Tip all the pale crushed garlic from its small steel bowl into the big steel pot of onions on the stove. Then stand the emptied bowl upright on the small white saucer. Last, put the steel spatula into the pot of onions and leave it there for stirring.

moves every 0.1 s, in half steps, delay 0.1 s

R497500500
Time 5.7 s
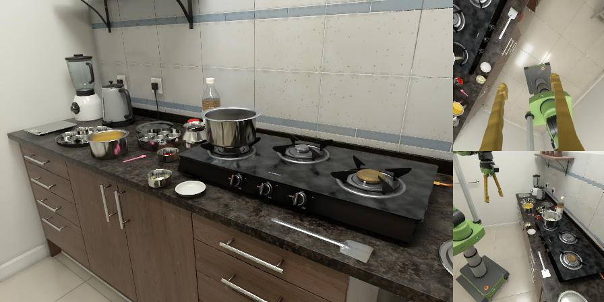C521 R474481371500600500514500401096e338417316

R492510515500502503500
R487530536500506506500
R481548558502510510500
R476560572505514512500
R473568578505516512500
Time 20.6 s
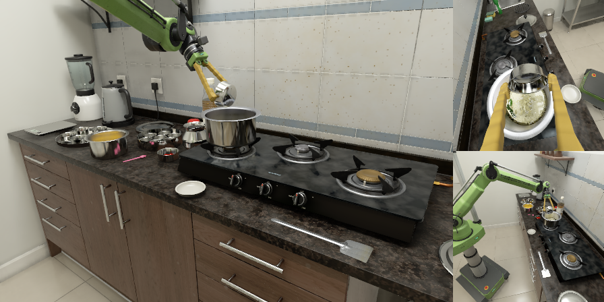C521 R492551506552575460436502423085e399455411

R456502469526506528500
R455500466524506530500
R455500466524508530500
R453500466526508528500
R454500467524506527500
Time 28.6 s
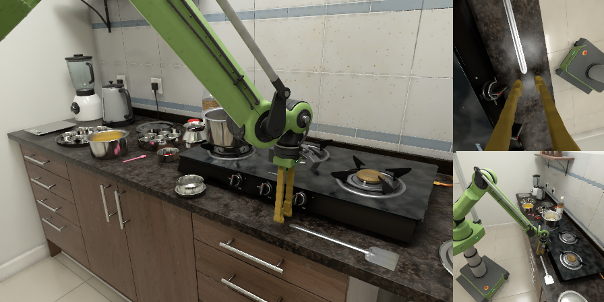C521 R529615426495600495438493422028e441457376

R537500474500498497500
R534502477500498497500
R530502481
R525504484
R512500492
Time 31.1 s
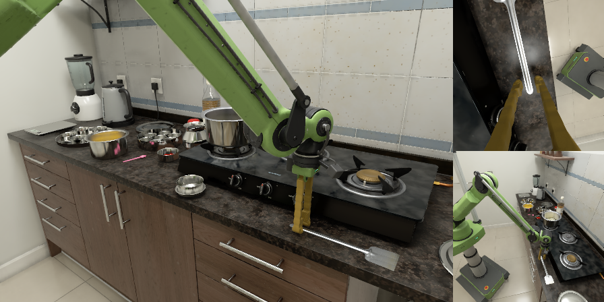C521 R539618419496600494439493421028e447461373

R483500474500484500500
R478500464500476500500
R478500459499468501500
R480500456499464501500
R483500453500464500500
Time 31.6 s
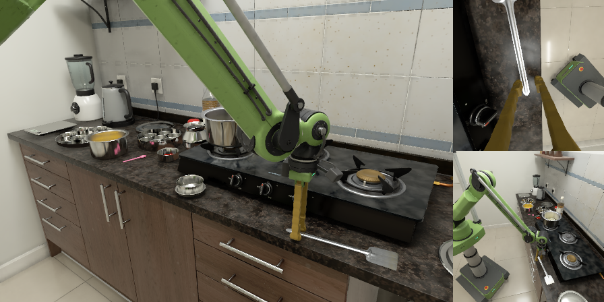C521 R535618411497600494455493411028e446458370

R486500453499464499500
R489500453497464500500
R492500455499466501500
R496500456499468501500
R499500462499472499500
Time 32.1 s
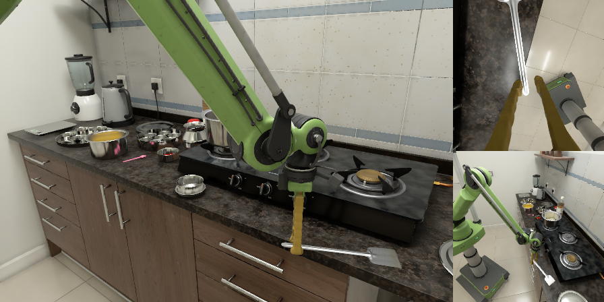C521 R532618399499600494487494401028e444454364

R500500473499478499500
R498500485
R500498494499496501500
hold
hold
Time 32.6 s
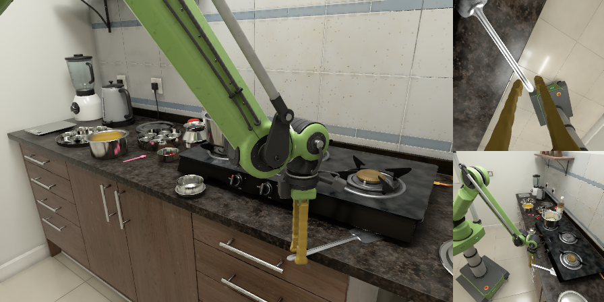C521 R532618392500600493504493400028e444453361

R500498503503488500500
R502498507506476500500
R503498508507470501500
R505500507507468501500
R503504505506470500500
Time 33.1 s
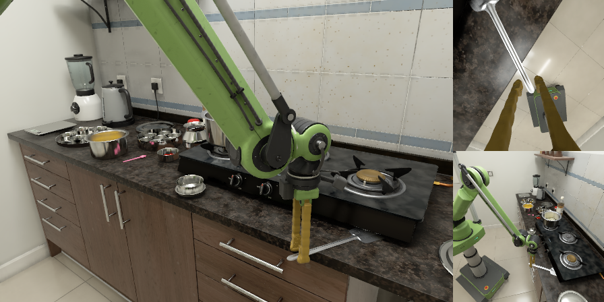C521 R533618394500600497522497403028e445453360

R500508503504476501500
R499514501503486500500
R499516499
R497508500
hold
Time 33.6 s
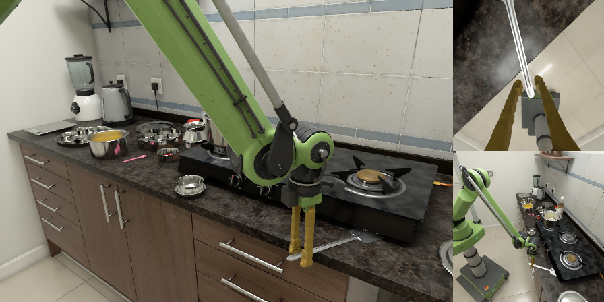C521 R533621394501600500536500407028e446455361

hold
R500498500500500500472
hold
hold
hold
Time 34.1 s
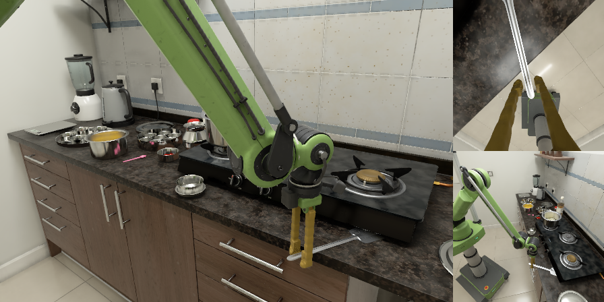C521 R534622394501600500536500407020e447455361

hold
hold
hold
hold
hold
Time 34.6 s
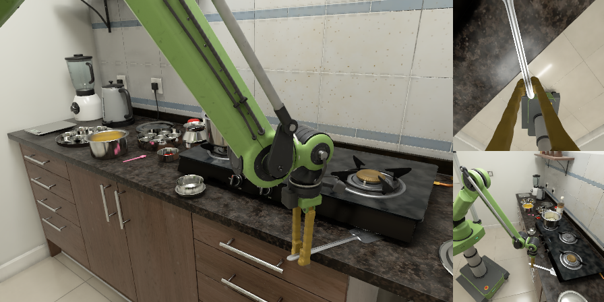C521 R534622394501600500536500407010e447455361

hold
R477496493
R454496483
R445496478
R445494478
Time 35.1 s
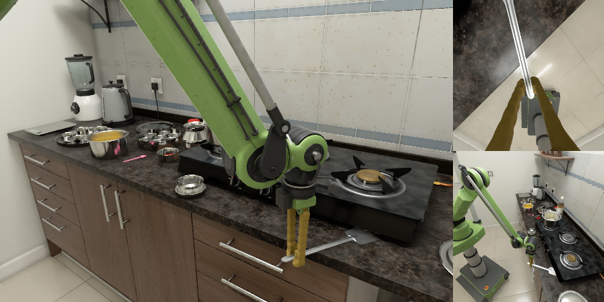C521 R527621392501600500536500407009e444452359

R445482483
R448464489
R459436501
R470414513
R474408517
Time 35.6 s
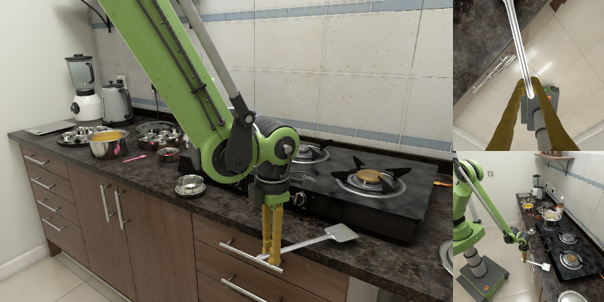C521 R516614389501600500536500407009e435443357

R477414514
R482430511
R486448509
R493474505
R496490502
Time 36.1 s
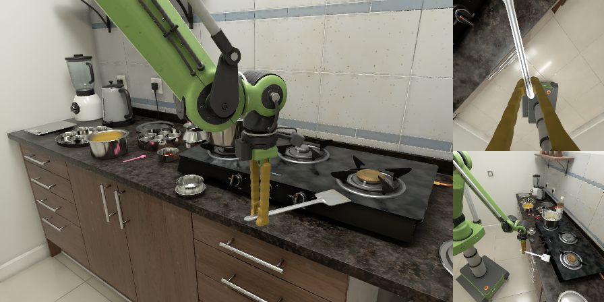C521 R510593393500600500536500407009e418431352

hold
hold
R490482520500502503500
R477462544500506506500
R467448564499506507500
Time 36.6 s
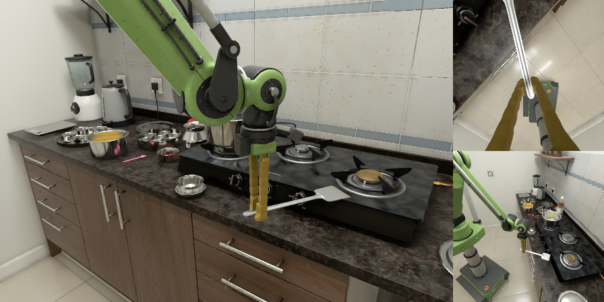C521 R509591395499600500535500407009e417431353

R462440573499506507500
R461436577501508508500
R459436579502510510500
R461438577502510510500
R461440580499508510500
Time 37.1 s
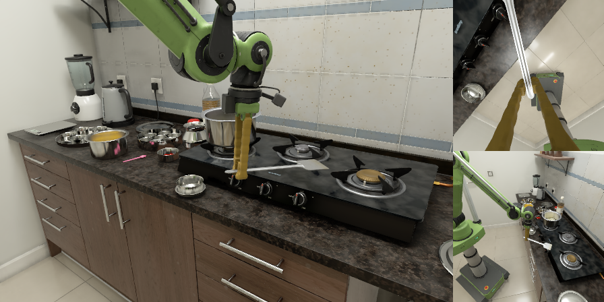C521 R500575415491600499528501404009e408427356

R460442582499508510500
R458444583502510510500
R457446585502510510500
R457450585501508511500
R456454586501510511500
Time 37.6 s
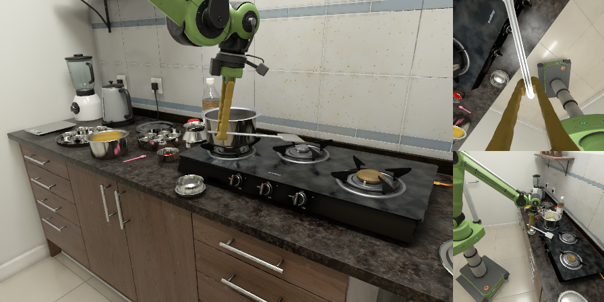C521 R489560437482598499520502402009e403427360

R456456589501510511500
R454460591501510511500
R456464592501510511500
R454466591501510511500
R453470592501510511500
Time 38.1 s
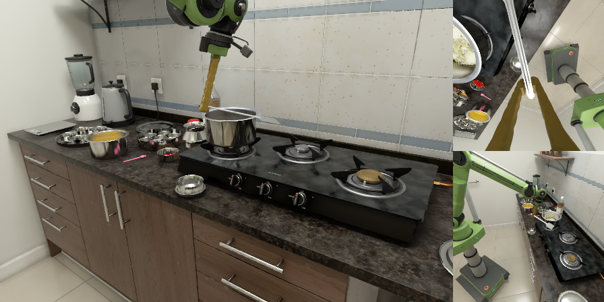C521 R478549462472596499511502401009e402429369

R453474595501510511500
R455476593501510511500
R453476595501512511500
R453476595502512513500
R453476595502510513500
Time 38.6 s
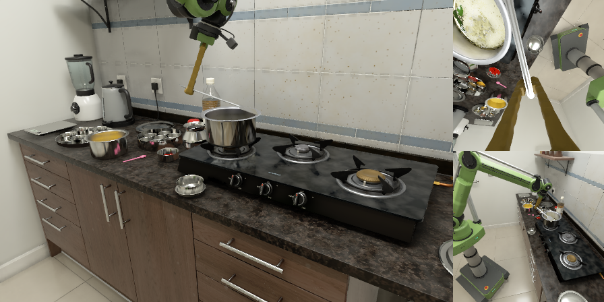C521 R465541488462592501501502400009e404435381

R453476595499510513500
R455480596499512513500
R462490594501512514500
R484520572502510515500
R507550549503506518500
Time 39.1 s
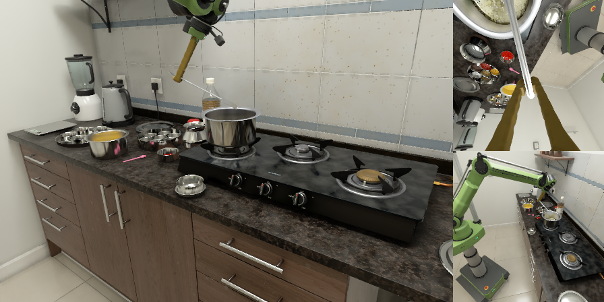C521 R453536514451587504491500400009e406446396

R527566524503504518500
R534568504504502514500
R529558494503500508500
R522544496500500506500
R514532499
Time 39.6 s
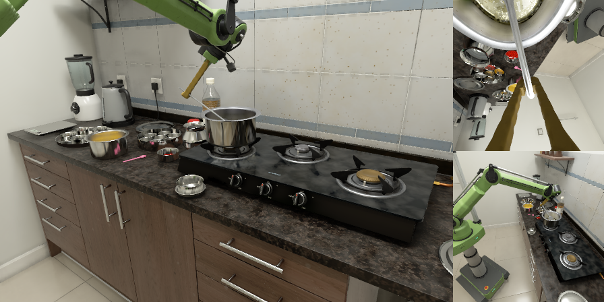C521 R460553520439579508488501401009e417460405

R510526498
R508522497
R507520498
R503512500
hold
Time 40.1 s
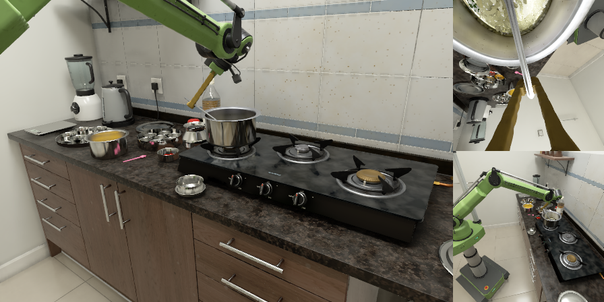C521 R463561520438578508488500401009e420464407

hold
hold
R500498500
hold
hold
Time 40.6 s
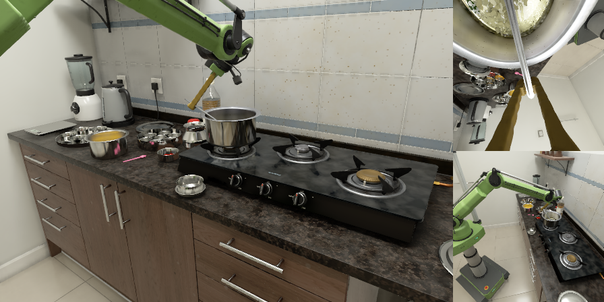C521 R463561520438578508488500401009e421464407

R497498500
hold
hold
hold
hold
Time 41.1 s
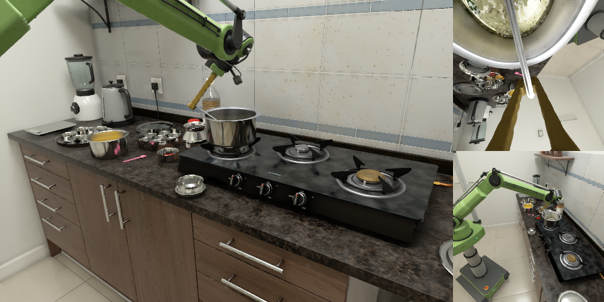C521 R463561520438578508488500401009e421464407

hold
hold
hold
hold
hold
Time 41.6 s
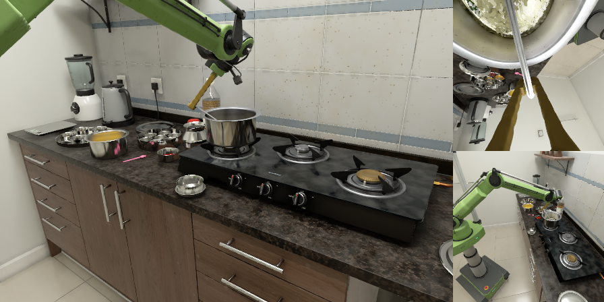C521 R463561520438578508488500401009e421464407

hold
hold
hold
hold
hold
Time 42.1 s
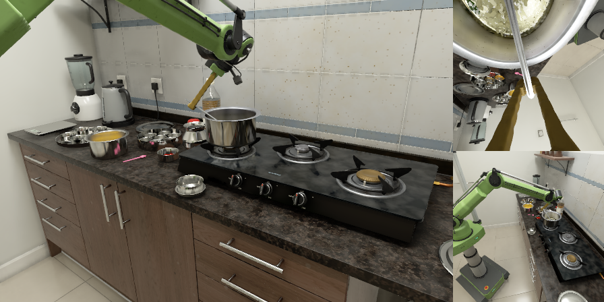C521 R463561520438578508488500401009e421464407

hold
hold
hold
hold
hold
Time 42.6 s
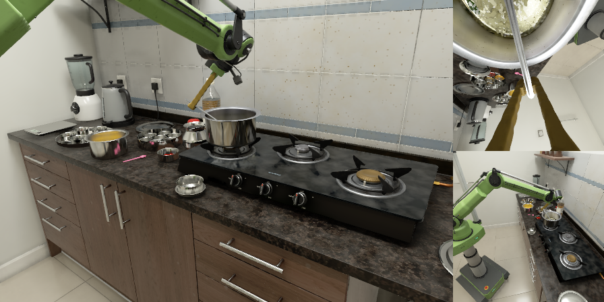C521 R463561520438578508488500401009e421464407

R497498500500500503534
hold
hold
hold
hold
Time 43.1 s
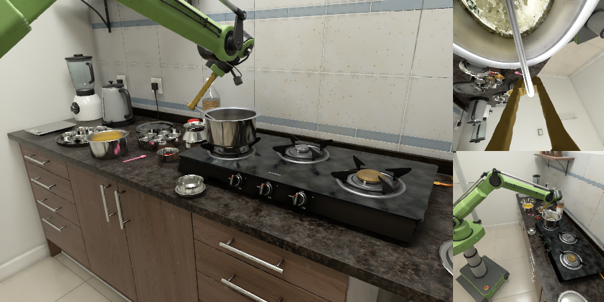C521 R463561520437578508488500401022e421465407

hold
hold
hold
hold
hold
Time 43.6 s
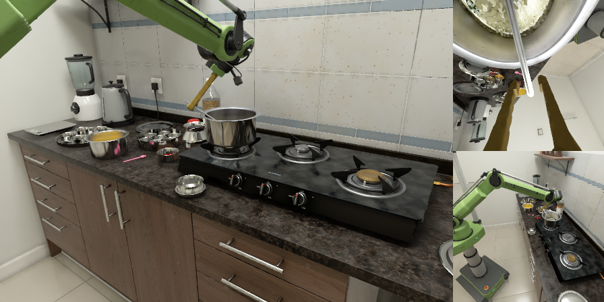C521 R463561520437578508488500401044e421465407

R504488498
R518472497
R519456490500500494500
R506444484499500489500
R480438474498500485500
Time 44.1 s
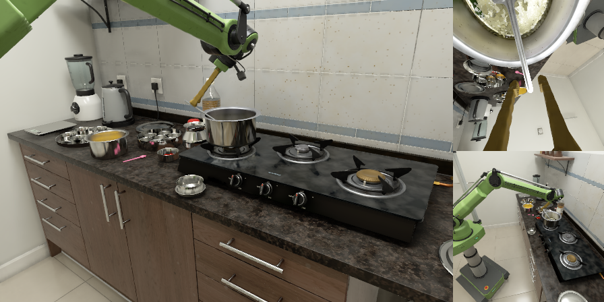C521 R467556519438578507488500401044e421464406

R457446467497500479500
R444452464498500475500
R435450461497500473500
R435450461497500473500
R440454463497500473500
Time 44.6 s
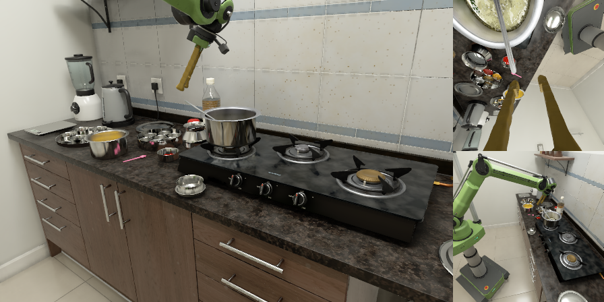C521 R456541510455589506488500401044e406444393

R448460468496500478500
R462470477498500485500
R475482486498500490500
R485490492
hold
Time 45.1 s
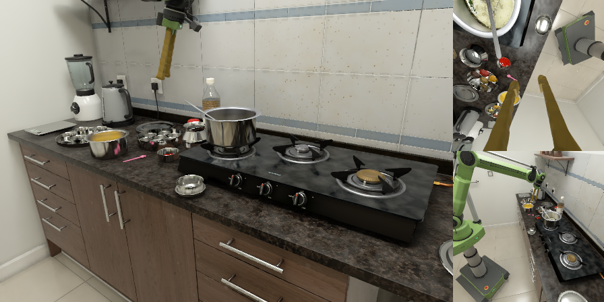C521 R444532503472596504488500401044e392431381

hold
hold
hold
hold
hold
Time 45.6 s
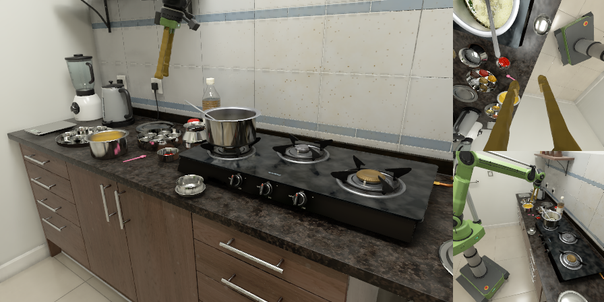C521 R444532503472596503488500401044e391431381

hold
hold
hold
hold
hold
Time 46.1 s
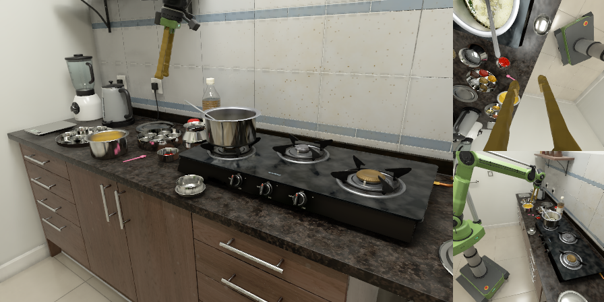C521 R444532503472596503488500401044e391431381

hold
hold
hold
hold
hold
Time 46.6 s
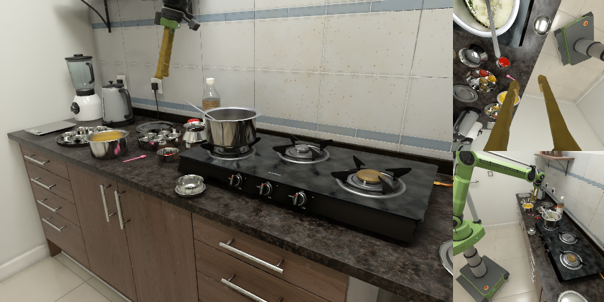C521 R444532503472596503488500401044e391431381

hold
hold
hold
hold
hold
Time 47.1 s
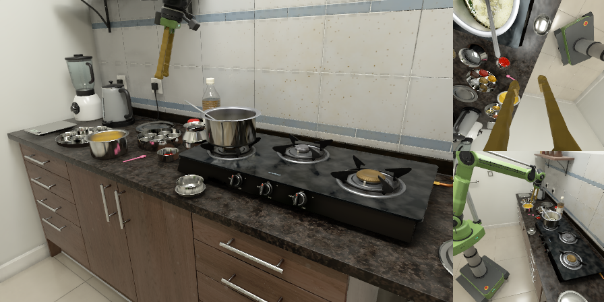C521 R444532503472596503488500401044e391431381

done
